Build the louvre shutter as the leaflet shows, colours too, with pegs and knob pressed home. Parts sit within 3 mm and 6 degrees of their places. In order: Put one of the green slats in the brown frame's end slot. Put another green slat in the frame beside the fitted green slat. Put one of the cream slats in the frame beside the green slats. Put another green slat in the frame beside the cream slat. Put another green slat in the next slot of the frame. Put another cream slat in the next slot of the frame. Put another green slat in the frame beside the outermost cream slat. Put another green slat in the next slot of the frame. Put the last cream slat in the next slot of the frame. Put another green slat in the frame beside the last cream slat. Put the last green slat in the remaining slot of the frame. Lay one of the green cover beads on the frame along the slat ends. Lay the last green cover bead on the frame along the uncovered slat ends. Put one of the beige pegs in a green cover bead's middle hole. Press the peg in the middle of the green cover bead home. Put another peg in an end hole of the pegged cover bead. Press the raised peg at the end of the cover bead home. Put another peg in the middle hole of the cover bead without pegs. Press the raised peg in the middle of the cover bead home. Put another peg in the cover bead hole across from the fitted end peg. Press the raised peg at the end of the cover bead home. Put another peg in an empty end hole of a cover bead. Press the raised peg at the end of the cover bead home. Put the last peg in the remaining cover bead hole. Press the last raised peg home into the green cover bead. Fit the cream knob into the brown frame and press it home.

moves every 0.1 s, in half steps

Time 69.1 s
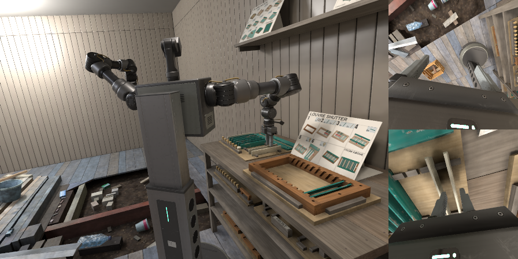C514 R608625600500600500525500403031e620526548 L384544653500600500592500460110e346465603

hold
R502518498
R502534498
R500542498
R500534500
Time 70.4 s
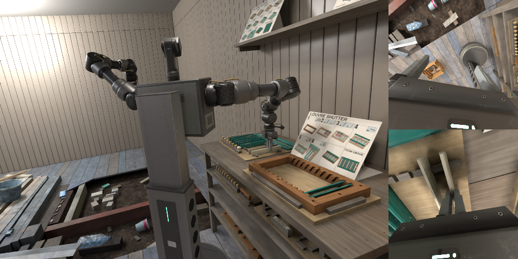C514 R609633600500600500525500403008e619530549 L384544653500600500592500460110e346465603

hold
R500496500
R500476500
R500452500
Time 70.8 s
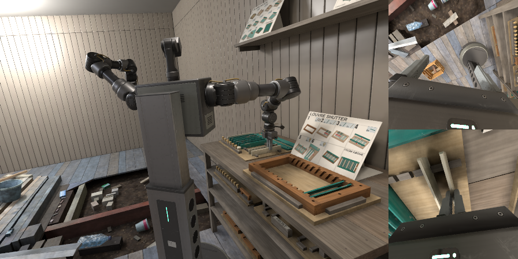C514 R609632599500600500525500403007e619530549 L384544653500600500592500460110e346465603

R500428498
R499418490
R500432476500500500500e509456467
R504456456502500500500
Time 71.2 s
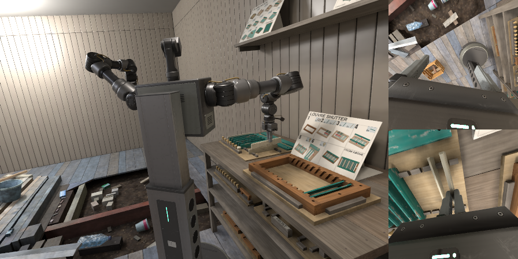C514 R609617598500600501525501403007e621522544 L384544653500600500592500460110e346465603

R510482425506500503500
R512492401510500503500
R514500385512500505500
R514500381512500503500
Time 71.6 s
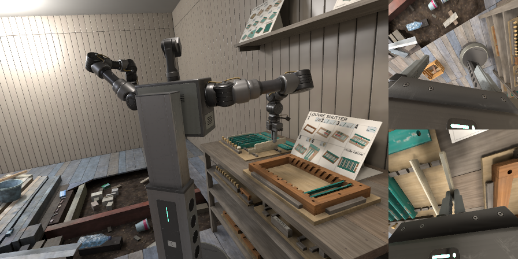C514 R611615581498600506525507403007e625522522 L384544653500600500592500460110e347465603

R516500381512498503500
R518498385512498503500
R522500384514498505500
R524500386516498506500
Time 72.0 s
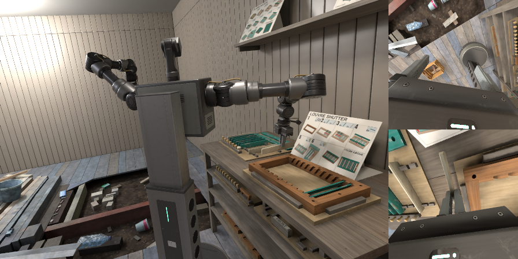C514 R615615558496599515525515405007e622527491 L384544653500600500592500460110e346465603

R524500384518498506500e430542338
R524498384520500506500e419540349
R518500385520500506500e409538362
R514498383518498504500e405530380
